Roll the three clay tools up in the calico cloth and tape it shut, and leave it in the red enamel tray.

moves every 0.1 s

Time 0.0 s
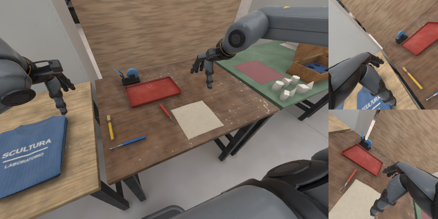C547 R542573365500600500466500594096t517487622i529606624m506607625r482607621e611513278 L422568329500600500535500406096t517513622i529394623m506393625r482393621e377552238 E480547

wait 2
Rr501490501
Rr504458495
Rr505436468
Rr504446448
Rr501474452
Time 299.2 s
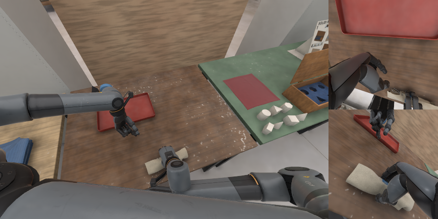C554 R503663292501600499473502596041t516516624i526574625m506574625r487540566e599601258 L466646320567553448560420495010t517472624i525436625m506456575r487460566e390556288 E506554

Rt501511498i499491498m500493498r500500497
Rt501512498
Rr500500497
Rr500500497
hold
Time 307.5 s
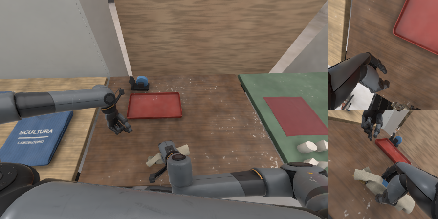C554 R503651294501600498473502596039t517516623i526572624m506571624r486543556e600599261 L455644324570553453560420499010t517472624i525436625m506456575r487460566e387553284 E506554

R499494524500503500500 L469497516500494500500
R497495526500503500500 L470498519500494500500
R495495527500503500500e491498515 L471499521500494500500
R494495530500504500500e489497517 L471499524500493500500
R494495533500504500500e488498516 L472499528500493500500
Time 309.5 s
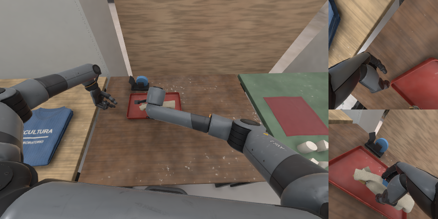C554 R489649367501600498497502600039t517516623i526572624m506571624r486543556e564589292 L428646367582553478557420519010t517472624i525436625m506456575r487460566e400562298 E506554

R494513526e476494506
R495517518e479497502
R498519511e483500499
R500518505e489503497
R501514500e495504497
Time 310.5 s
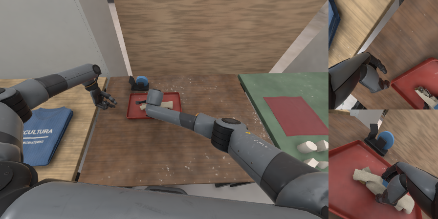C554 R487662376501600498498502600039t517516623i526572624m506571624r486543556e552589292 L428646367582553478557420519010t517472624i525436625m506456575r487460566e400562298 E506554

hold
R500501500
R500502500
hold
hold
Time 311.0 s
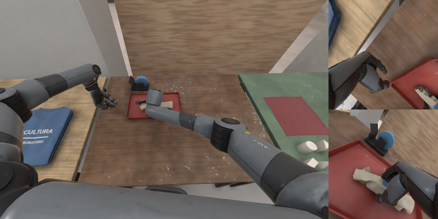C554 R487662376501600498498502600039t516517623i526572624m506571624r486543556e551589292 L428646367582553478557420519010t517472624i525436625m506456575r487460566e400562298 E506554

hold
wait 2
Rt501508500i500497500m500499500r500499501
Rt501498501i501508501m500508501r500499505
Rt500488501i502517501m500515501r500498509
R501502500t500486500i502518500m500518500
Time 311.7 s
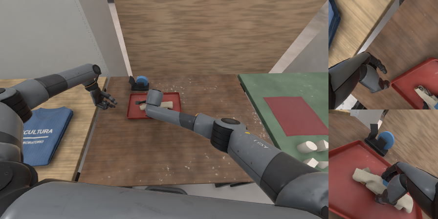C554 R487662376501600498498502600053t517511624i527580625m506581625r487541563e552589292 L428646367582553478557420519010t517472624i525436625m506456575r487460566e400562298 E506554

Rt500487499i502518499r500499506
Rt500494499i501513498
Ri501509499
Ri500501500m500502500
Ri500496501
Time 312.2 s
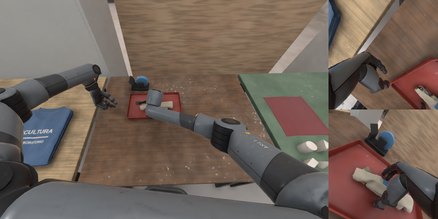C554 R487662376501600499498502600074t517502623i528596624m506589624r487541567e552589292 L428646367582553478557420519010t517472624i525436625m506456575r487460566e400562298 E506554

R501500501m500503500
R501499501i500496500
R501499501i500498500
R501495500
R501489499
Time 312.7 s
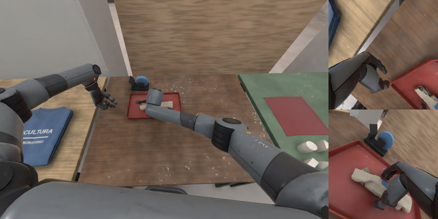C554 R487661376501600498498502600073t517502623i528591625m506592624r487541567e552589292 L428646367582553478557420519010t517472624i525436625m506456575r487460566e400562298 E506554

R501483499
R502480500m500499500
R505477499
R510476495
R514479492e526497501
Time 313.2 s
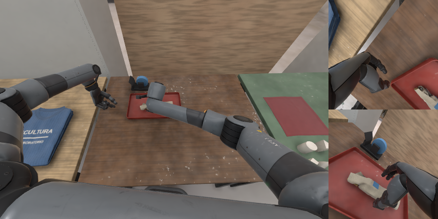C554 R490649375501600498498502600073t517502623i528591625m506591624r487541567e560588293 L428646367582553478557420519010t517472624i525436625m506456575r487460566e400562298 E506554

R516482490e526497500
R512488493
R505496497
hold
hold
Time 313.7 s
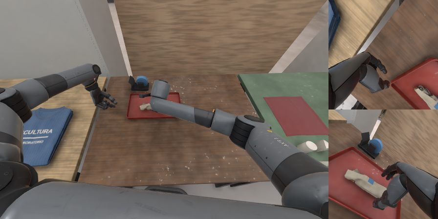C554 R494645372501600498498502600073t517502623i528591625m506591624r487541567e567587293 L428646367582553478557420519010t517472624i525436625m506456575r487460566e400562298 E506554

R492500496i500501500
R486500491499500499500t500494500i501506500m500506500
R481501488499500498500t500492500i501507500m500509500
R478502487499500498500i501507500
R478503485499500498500
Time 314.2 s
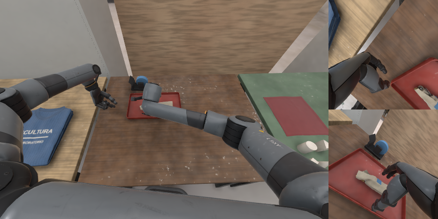C554 R485646367503600497498504600088t516494623i528599625m506600624r487541567e562588293 L428646367582553478557420519010t517472624i525436625m506456575r487460566e400562298 E506554

R478504484498499498500i500502500
R478506483498500498500
R478508484499500498500
R479510484499500498500
R483512485499500498500
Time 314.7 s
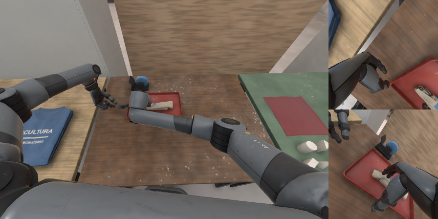C554 R474650358507600494498506600090t516494623i528600625m506600624r487541567e551589292 L428646367582553478557420519010t517472624i525436625m506456575r487460566e400562298 E506554

R488516488499500499500
R493517492499499499500e490501497
R497511496e495499499
hold
hold
hold
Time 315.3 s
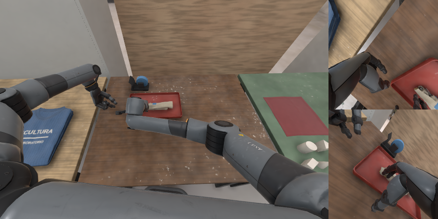C554 R471656355509599493497508600090t516494623i528600625m506600624r487541567e547590291 L428647367582553478557420519010t517472624i525436625m506456575r487460566e400562298 E506554

R499504501
R498507502e495496503
R499508501e497494504
R500508500e499496503
R500508498e499498502
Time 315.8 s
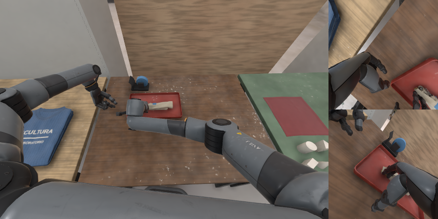C554 R471659355509599493497508600090t516494623i528600625m506600624r487541567e546589291 L428647367582553478557420519010t517472624i525436625m506456575r487460566e400562298 E506554

R499506498e498497503
R499504498e498496503
R500503499e499496503
R500502499e500498502
hold
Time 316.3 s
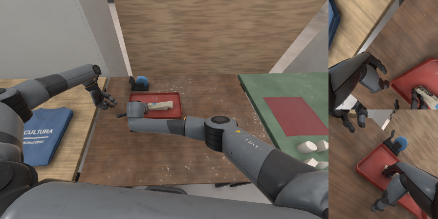C554 R470662355509599493497507600090t516494623i528600625m506600624r487541567e545587293 L428647367582553478557420519010t517472624i525436625m506456575r487460566e400562298 E506554

hold
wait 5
Rm500499501
Ri500499501
hold
Ri500499500
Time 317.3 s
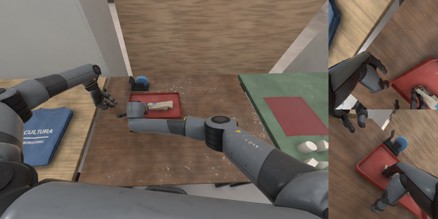C554 R470662355509599493497507600090t516494623i528600625m506600625r487541567e545587293 L428647367582553478557420519010t517472624i525436625m506456575r487460566e400562298 E506554

hold
Ri500500499
hold
Ri500501500
hold
R500498500t500506500i499494500m500496499 L501498501501502500500t500496500i500504500
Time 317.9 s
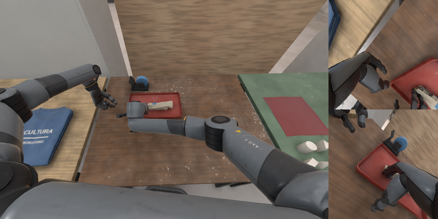C554 R470662355509599493497507600090t516494623i528600625m506600625r487541567e546587293 L428647367582553478557420519010t517472624i525436625m506456575r487460566e400562298 E506554

R500493499t500512500i499487500m500490499 L503495503505505501500t500494499i499506498m500500499
R500488498t500513500m500489500 L504492504507508501500t500499500i500502500m500501500
R501485498t500511500i499489500m500487500 L504492504508509501500t500498499i500503499
R503485499500499500500i500497500m500496500 L506492504509510502500t500492498i499508498m500500498r500500498
R508487502500496501500t500503500i500498500m500499500 L508493504509510502500t500501500i500500501m500499500r500500501
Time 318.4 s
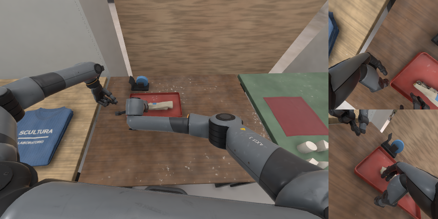C554 R471655354509599493496507600060t517509624i527585625m506586624r487541567e549586294 L430643369576559473561421498000t517465622i524444623m506456574r487460566e398559296 E506554

R514489504500493501500m500499500 L510494505509511502500t501495499i500504499m500500499r500500499e497492499
R517490505499492501500t501510500i500494500m500494500r500500498 L512495506510511502500t500504502i501495502m500500501r500500501
R519491507499491502500t500501500i500498500m500499500r500499500 L513495506511512502500m500500501
R521493508500490502500t500503500i500498500m500498500 L512496505511512502500
R522496508500490502500t500496500i500501500r500500501e528493503 L512497505511512502500t500501500i500498500
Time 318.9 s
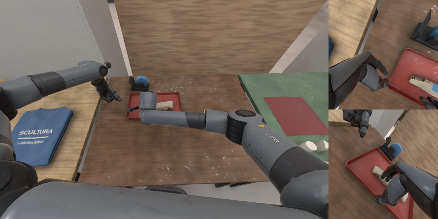C554 R481650358507600494479507597053t517513624i527582625m506584624r487540567e562584296 L436641371567567469560426469004t517468624i525440625m506456575r487460566e396556295 E506554

R523498508500490502500t500497500i500501500 L513498505511512502500
R523498509500489502500 L514499505511513502500
R524499510500489502500 L515499505511513502500
R524501510500490502500 L515499504512513502500
R524503510500490502500 L514500503512513502500
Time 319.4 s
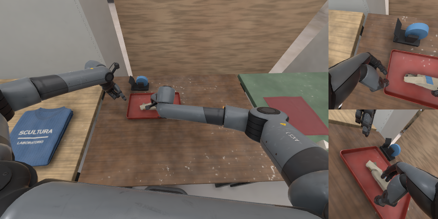C554 R493650363504600496459506591056t517511624i527583625m506583624r487540567e576580296 L444640374556577469551438440004t517468624i525439625m506456575r487460566e395556294 E506554

R522506509500491502500 L514500503512513502500
R518508508500493501500 L515500504512514502500
R515510508500496501500 L514501504512514502500
R511512508 L515502503512514502500
R507513505e498500500 L515502502512513502500e499501499
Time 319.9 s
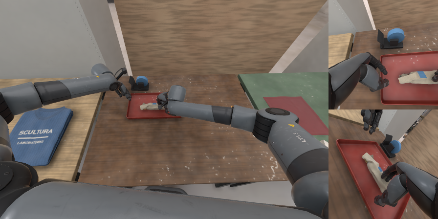C554 R502655367503600496451505587056t517511624i527583625m506583624r487540567e581579294 L451641376545585474534457416004t517468624i525439625m506456575r487460566e394557293 E506554

R503509502e498500501 L514503502512513502500e499501499
R501505501 L513503502512513502500
R501504500 L514504502512513502500
R501503500 L514504502511513501500
L513504502511513501500
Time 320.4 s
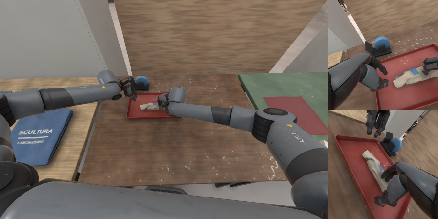C554 R503658368503600496451504587056t517511624i527583625m506583624r487540567e581580295 L458643378536592483512477403004t517468624i525439625m506456575r487460566e394560293 E506554

L512505502511512502500
L512505501510511502500
L511505501510511502500
L510506501510511501500
L510506501508509501500
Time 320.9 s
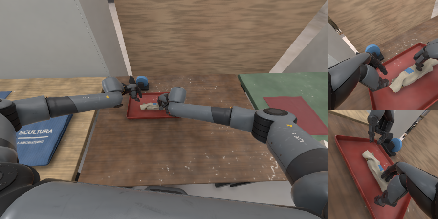C554 R503658368503600496451504587056t517511624i527583625m506583624r487540567e581580295 L464646378530595494491496400004t517468624i525439625m506456575r487460566e395565292 E506554

Rm500500501 L509506501505506501500
L508505501503503500500
L506506501
L505505500
hold
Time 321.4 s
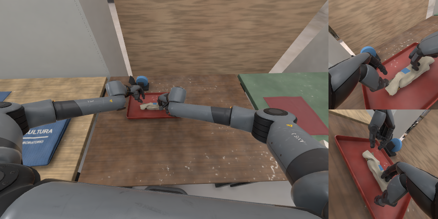C554 R503658368503600497451504587056t517511624i527583625m506583625r487540567e581580295 L468649379530595496487500401004t517468624i525439625m506456575r487460566e397569292 E506554

hold
L500500500
Rm500501500
hold
L501501500500499501500
L501504500500497501500
L502507501500496502500
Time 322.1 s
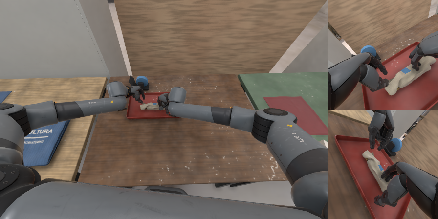C554 R503658368503600497451504587056t517511624i527583625m506583625r487540567e581580295 L468650379529596497490500400004t517468624i525439625m506456575r487460566e398570292 E506554

L503510501500496502500
L502511500501496502500
L502512499501496502500
L501512499500496502500
L502510500
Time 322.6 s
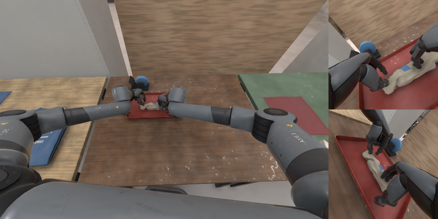C554 R503658368503600497451504587056t517511624i527583625m506583625r487540567e581580295 L469656379526597499497500400004t517468624i525439625m506456575r487460566e401576292 E506554

L500507500
L500504500
hold
Rm500499500
hold
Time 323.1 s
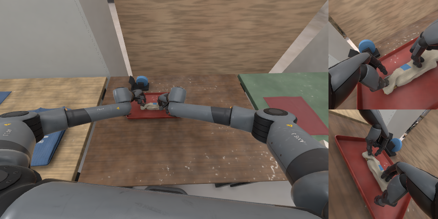C554 R503658368503600497451504587056t517511624i527583625m506583625r487540567e581580295 L469658379525597499497500400004t517468624i525439625m506456575r487460566e401577291 E506554

hold
L500495499t500495500i500505500
L502490499t500493498i499506498m500500499
L506488499t500498500i500502500m500501500e498492503
Rm500501500 L511489497t500497499i500503499m500501500
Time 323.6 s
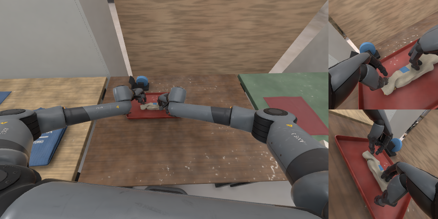C554 R503658368503600496451504587056t517511624i527583625m506583624r487540567e581580295 L471654378526597499497500400000t517463623i524443624m506456575r487460566e401576292 E506554

L515492497t501490497i499510496m500500498r500500498
L518496497t500501500i500500501m500499500r500500501
L516502498t501495498i500505498m500500499r500500499
L511507499t500504502i501496502m500500501r500500501
L504509500t500498500i500503499
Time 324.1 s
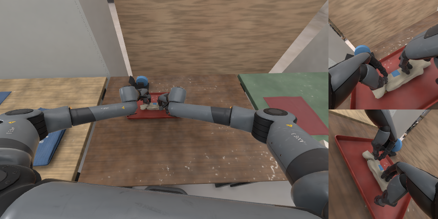C554 R502658368503600496451504587056t517511624i527583625m506583624r487540567e581580295 L478654377525597499497500400000t517461622i524446624m506456574r487460566e403578293 E506554

L501509500t501492498i500508497m500500498r500500498
Rm500500501 L500509501t500501500i500499500m500500501r500500501
L501508501t499503501i500496501r500500501
L500505500
L500503500t500502501
